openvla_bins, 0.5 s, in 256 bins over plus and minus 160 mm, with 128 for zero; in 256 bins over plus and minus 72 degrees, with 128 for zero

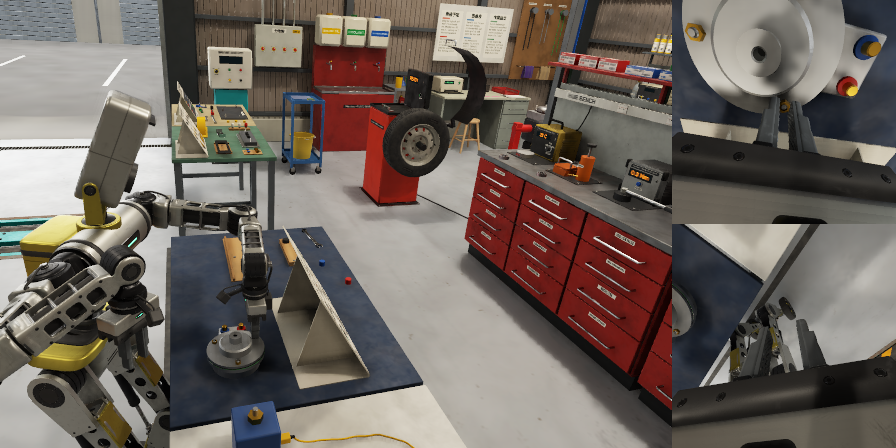R -399 264 950, -6 91 41, -39 35 -85, 29. L -221 293 1299, -7 91 41, -26 -41 87, 12. Base. Camera 886, 6 -91 -41

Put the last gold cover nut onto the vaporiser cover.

128 128 128 128 128 128 68 128 128 128 128 128 128 63 128 128 128
